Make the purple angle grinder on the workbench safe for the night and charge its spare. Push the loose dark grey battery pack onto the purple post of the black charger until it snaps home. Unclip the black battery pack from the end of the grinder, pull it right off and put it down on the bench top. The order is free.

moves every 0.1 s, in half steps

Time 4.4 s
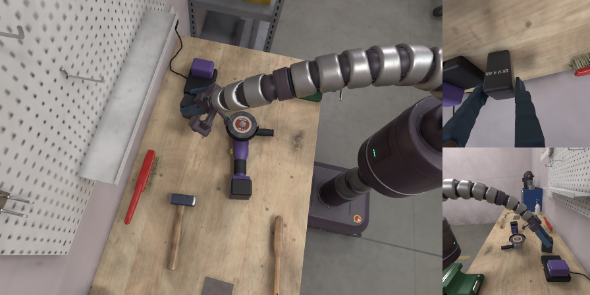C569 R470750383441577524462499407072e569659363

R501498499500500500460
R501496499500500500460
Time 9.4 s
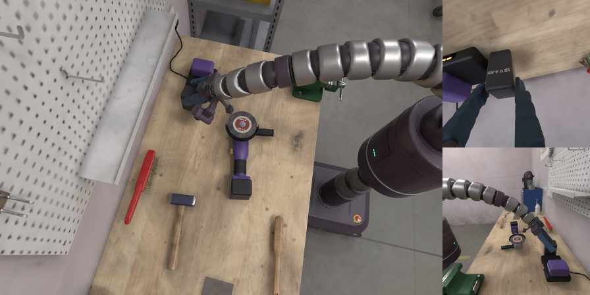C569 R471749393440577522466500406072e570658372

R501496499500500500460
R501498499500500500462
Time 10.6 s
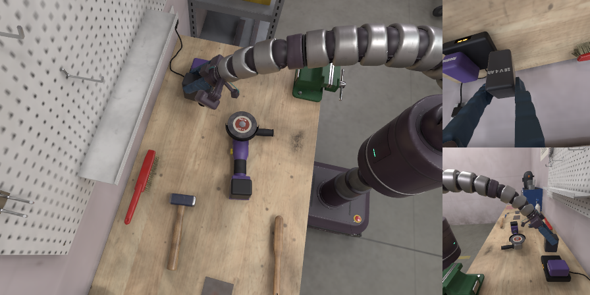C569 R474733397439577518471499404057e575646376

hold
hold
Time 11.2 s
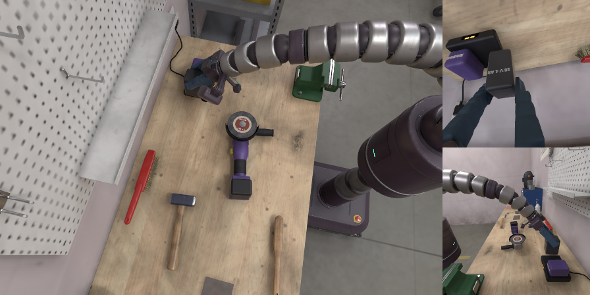C569 R476733404438577516476500403057e577646380

R520502568
R516506552500496500500
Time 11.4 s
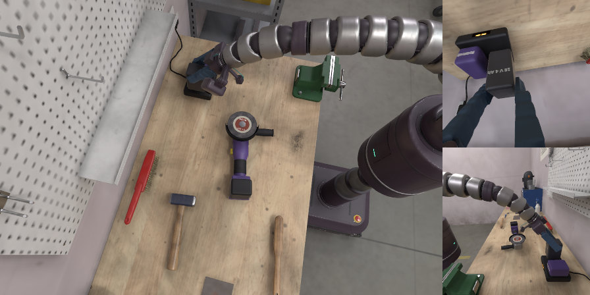C569 R478734411438577514478500402057e580648388

R509500523
R504494501501500501500
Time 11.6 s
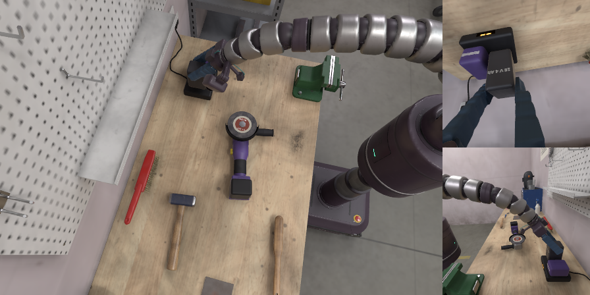C569 R478734412437577513479500402057e582650391

hold
hold
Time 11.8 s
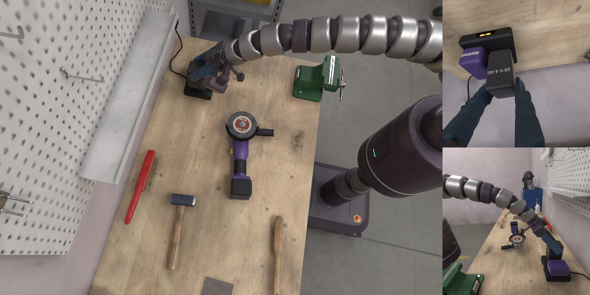C569 R478734412437577514478500402057e582650391

R506502506
R507510510
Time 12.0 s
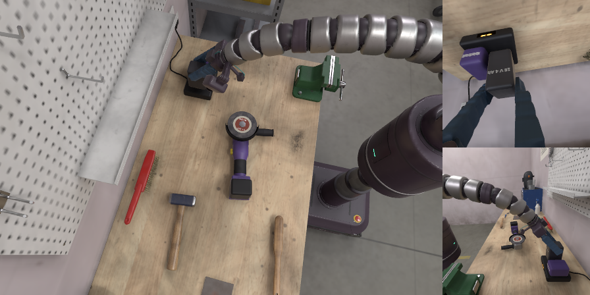C569 R479736413438577514478500402057e582650391

R507512510
R507508507
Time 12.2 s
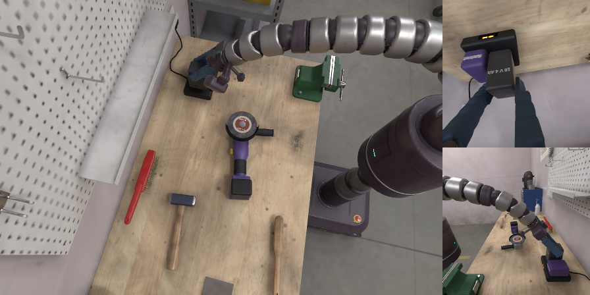C569 R479738414437577514479500402057e582652393

R504508504
R504506501
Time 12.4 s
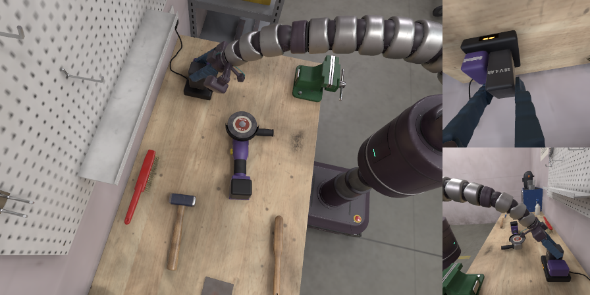C569 R479739414437577513479500402057e582653393

R503504503
R503504506
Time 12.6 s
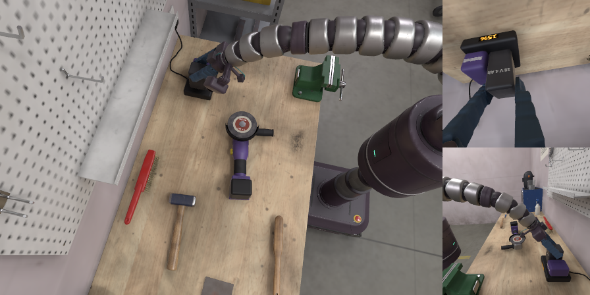C569 R479739414437577514478500402057e582654393

R501504507
hold
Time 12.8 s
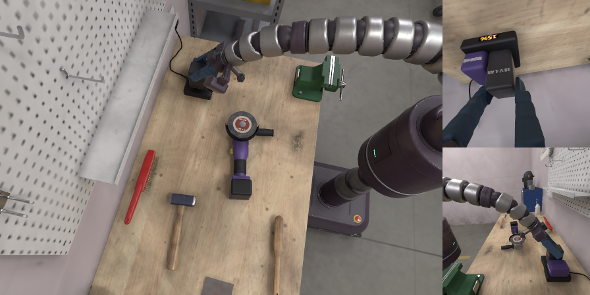C569 R479739415437577514478500402057e582654393

hold
hold
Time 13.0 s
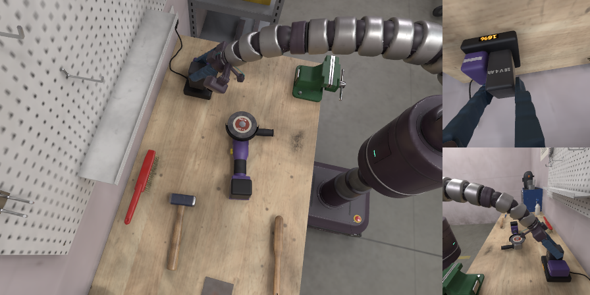C569 R479739415437577514478500402057e581654393

R501500501500500500518
R500496500
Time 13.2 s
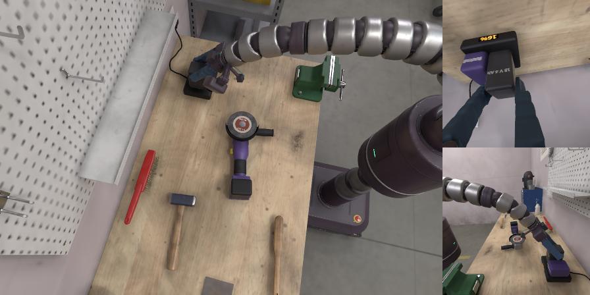C569 R479739415438577514478500403071e581654393

R501492499
hold
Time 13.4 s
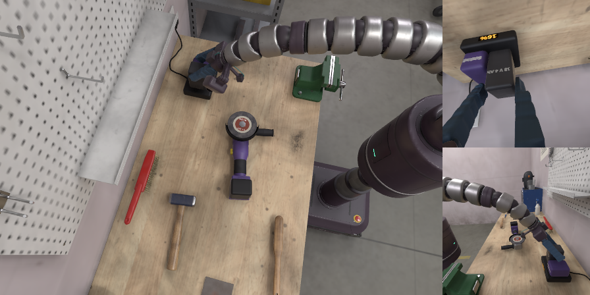C569 R478739415438577514478500402075e581654393

hold
hold
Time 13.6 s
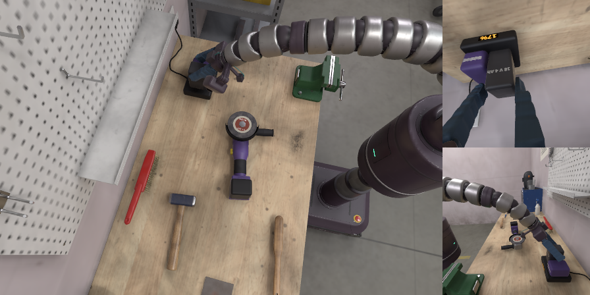C569 R478739415437577514478500402075e581654393

R503496500
hold
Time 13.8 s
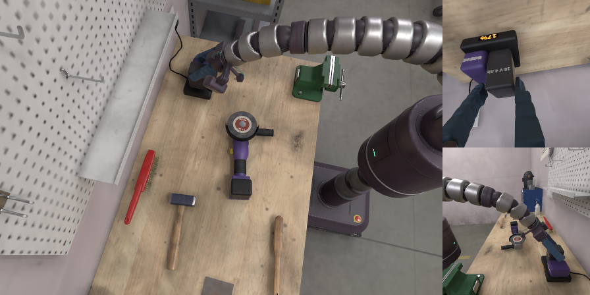C569 R478739415437577514478500402075e581654393

hold
R518474493
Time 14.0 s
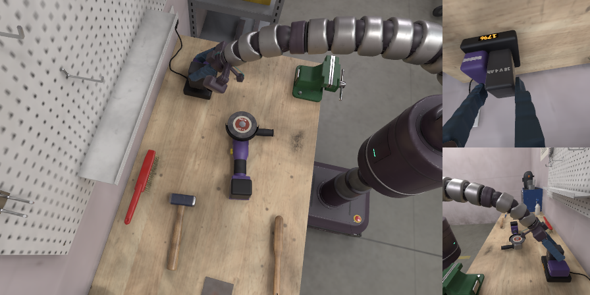C569 R479739415438577514478500402075e581654393

R537450486
R551430480
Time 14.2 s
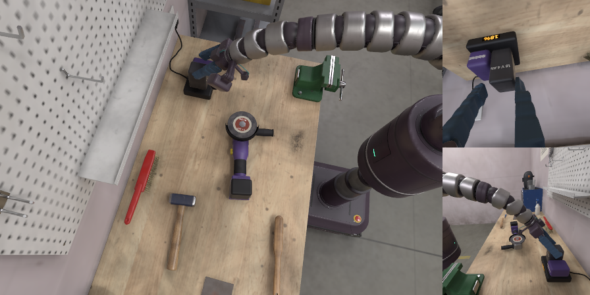C569 R484732413437576515477500403075e585648391

R555434476500498497505
R548454466499496496500
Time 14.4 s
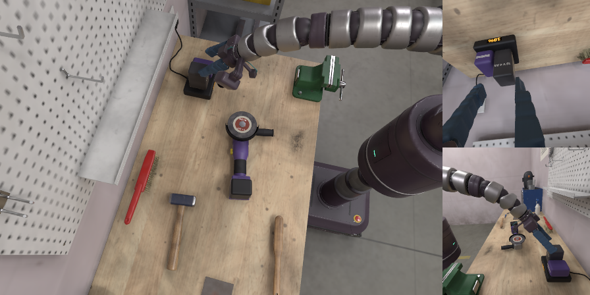C569 R489725411437576515478501403081e591642388

R538476453497496494500e524476473
R535486445497496492500e508464452
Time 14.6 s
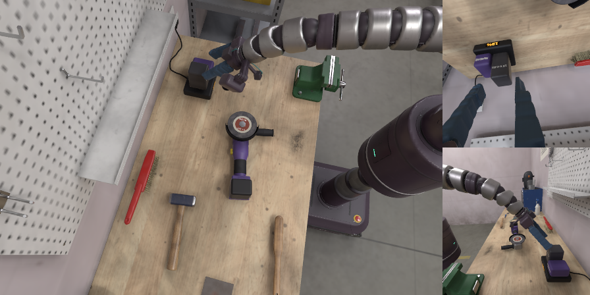C569 R493724406438578514479501402080e594639385

R536490432497496489500e495452428
R538494413498496487500e487452408
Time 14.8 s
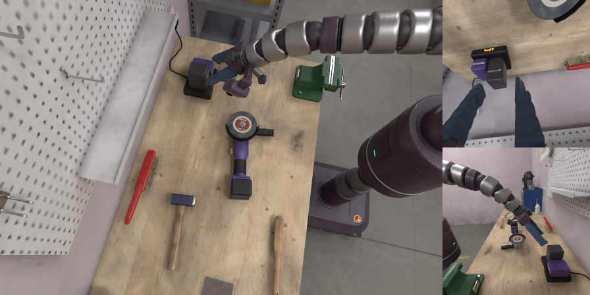C569 R496723398441580512481500402080e594634378

R537498399500496486500e484458397
R537502388500494483503e481458391
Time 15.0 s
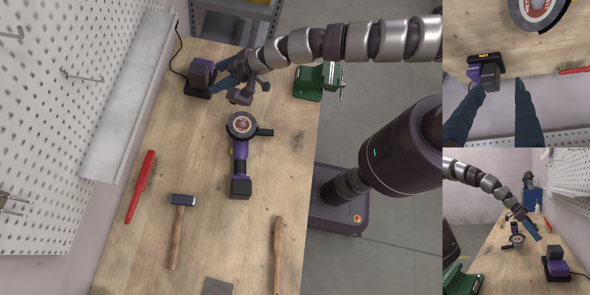C569 R499724388444582510483501402080e594630368

R537502385500494483503e478456391
R537492391500496483495e482450401
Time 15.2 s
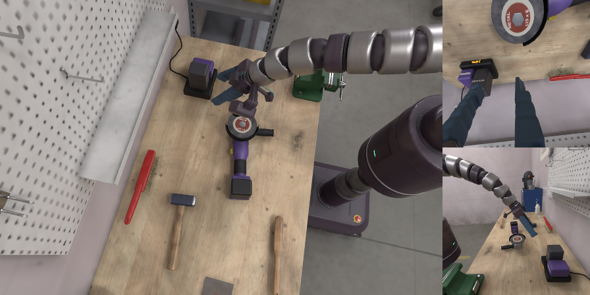C569 R502723377447585508485500401083e592626357

R542494389500496483500e487454408
R546500388500496483500e497468415
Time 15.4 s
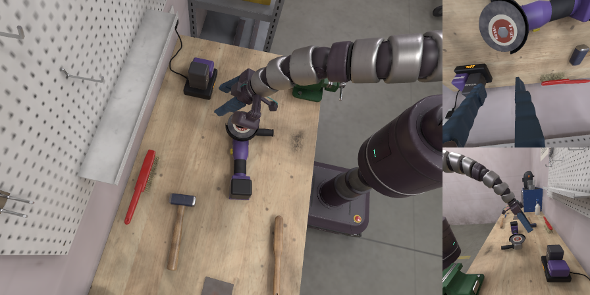C569 R505723365451587506487500401078e590621347

R549506388500496480500
R544502395500496483500
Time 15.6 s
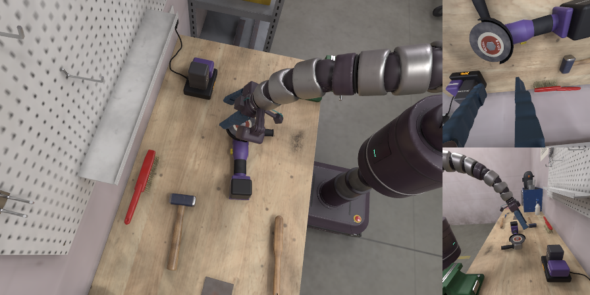C569 R510723354457590506488501401078e591619339

R542502398500494483500e505490441
R542502395498494484500
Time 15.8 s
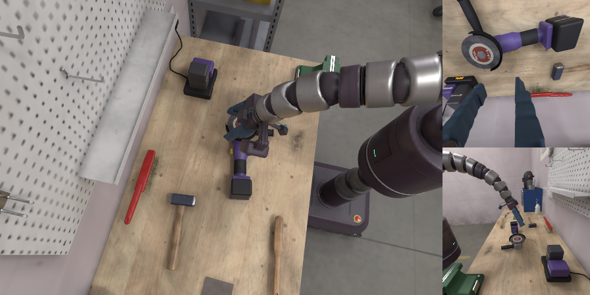C569 R514724342461592505490501400078e592618331

R542504395498494484500
R540500399498494484500
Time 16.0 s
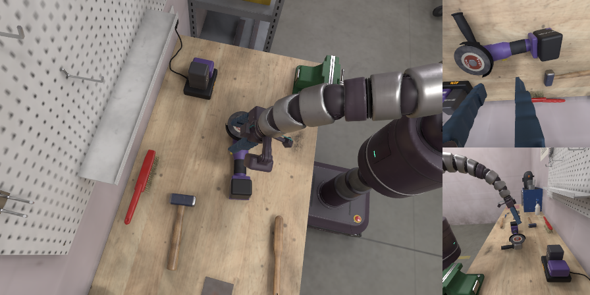C569 R517724331465594505492502400078e594617324

R540504399497494486500e500498455
R536510404496494487500
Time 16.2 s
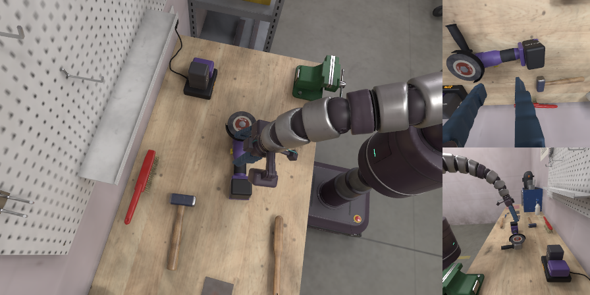C569 R521725320469595503494501400078e595617319

R535518405497496489500
R533520404497496492500e500516455
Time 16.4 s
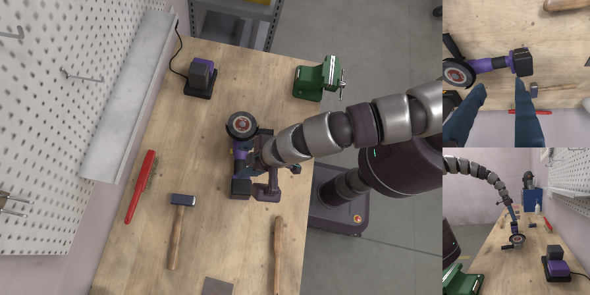C569 R524727310473596503494502400078e595619314

R528518409e500512455
R523518419e503516460
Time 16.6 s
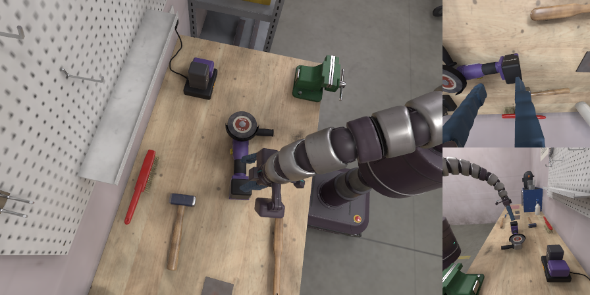C569 R526729301474596502495501400078e595620308

R514512449e501514476
R508506480e497510492
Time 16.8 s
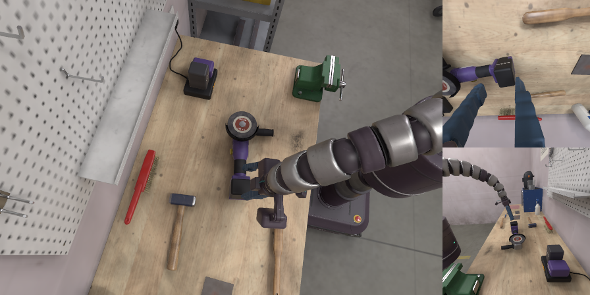C569 R527731296474596502496501400078e596621305

R504500499
R501496501499500499500
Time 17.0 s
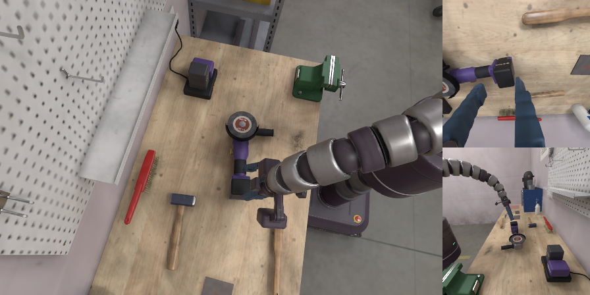C569 R527731296474597502495500400078e596622305

hold
hold
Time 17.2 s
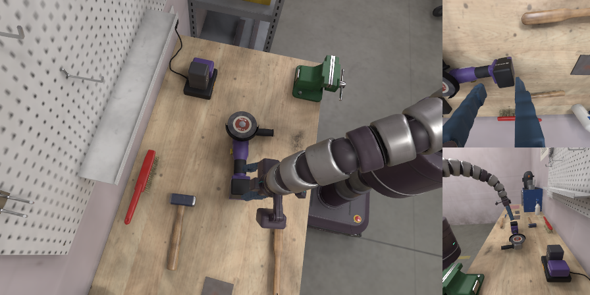C569 R527731296474597502495501400078e596622305

R504498501
hold
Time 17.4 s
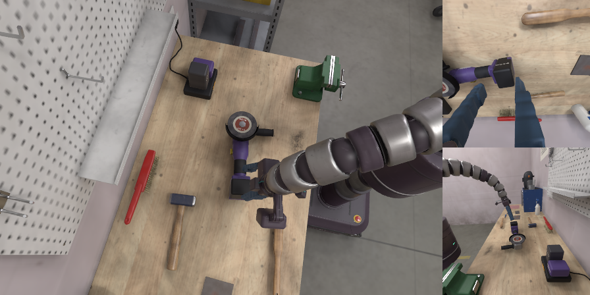C569 R527731296474597502496500400078e596622305

R503502503
R499522504
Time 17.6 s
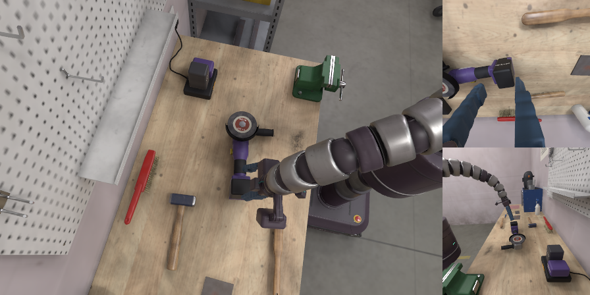C569 R527732296474597502496500400078e595622305

R494542506
R490552507
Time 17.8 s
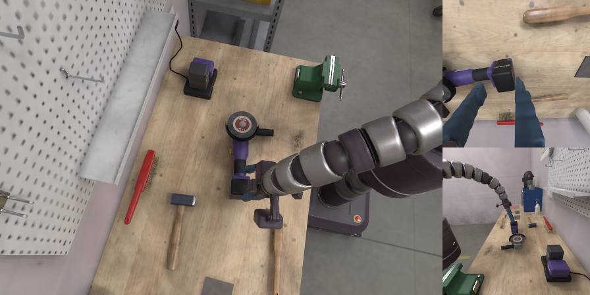C569 R526738296475597502495501400078e593626306

R489548509499500501488
R492540506
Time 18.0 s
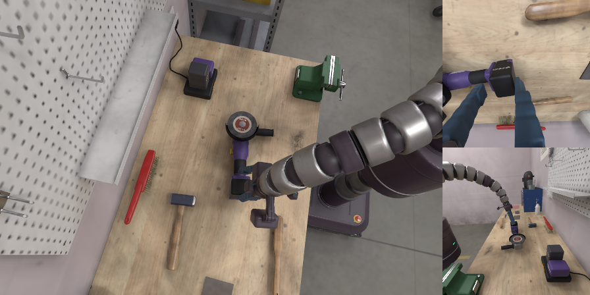C569 R525744297475597502495501400073e590630308

R494526503
R497518503
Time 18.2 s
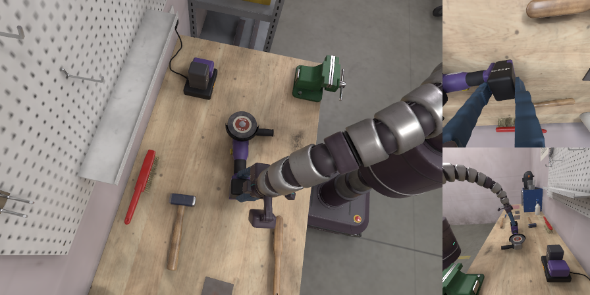C569 R524747297475597502495501400066e589633309

R499512504
R500504503499500501464
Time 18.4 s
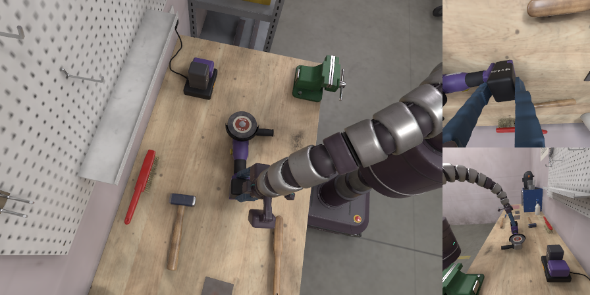C569 R524748298475597502495501400064e588634309

hold
hold
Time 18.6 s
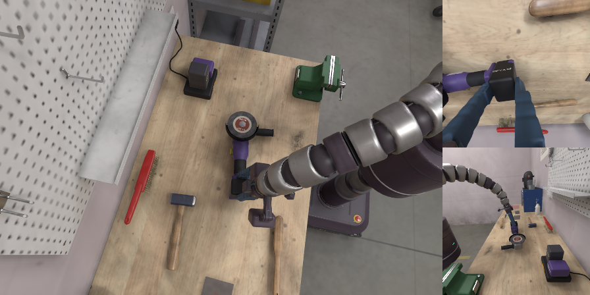C569 R524748298475597503495502400058e588634309

hold
hold
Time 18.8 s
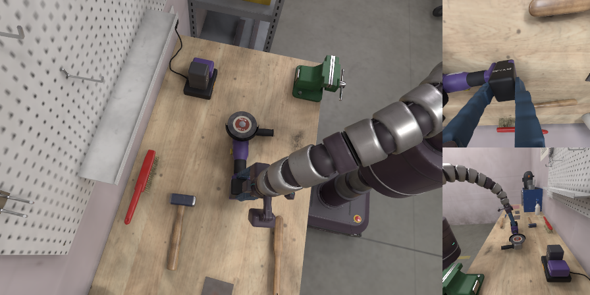C569 R524748299475597503495502400057e588634309

hold
R501500496477498500500e493486521
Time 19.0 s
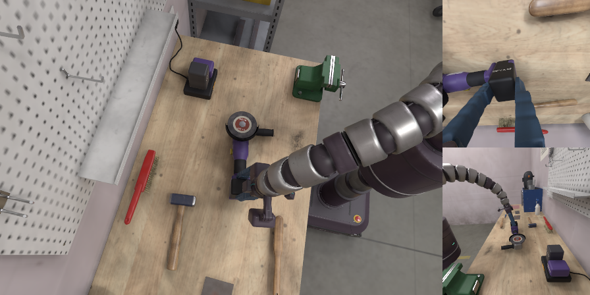C569 R524747298475597502495501400057e588634309

R503492497459498502500e488470544
R501490499458500500500
